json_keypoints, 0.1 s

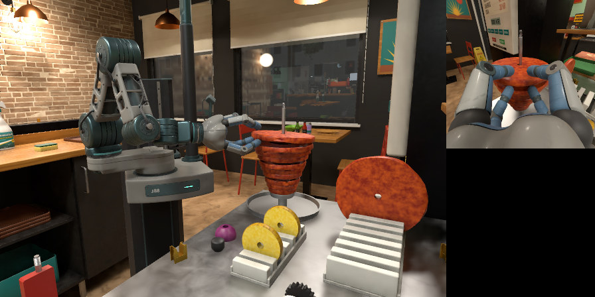R 300 273 258, 3 100 -7, 71 -7 -70, 47, tips 0 -30 158, 30 0 157, 0 35 158, -35 0 158. Base. Camera 1122 -96 382, -93 31 -19, 32 95 -3
{"arm": {"points": [296.4, 153.7, 265.9, 276.7, 275.7, 281.3, 323.9, 271.0, 234.6], "thumb": [0.0, -30.3, 157.7], "index": [30.3, 0.0, 157.3], "middle": [0.0, 35.3, 157.6], "ring": [-34.8, 0.0, 157.9]}, "base": [0.0, 0.0, 0.000]}

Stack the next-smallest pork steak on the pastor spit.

{"arm": {"points": [303.6, 131.4, 270.6, 282.9, 253.3, 283.5, 329.2, 248.8, 238.7], "thumb": [0.0, -30.1, 157.8], "index": [30.2, 0.0, 157.0], "middle": [0.0, 32.3, 157.6], "ring": [-31.2, 0.0, 157.8]}, "base": [0.1, 0.0, 0.000]}
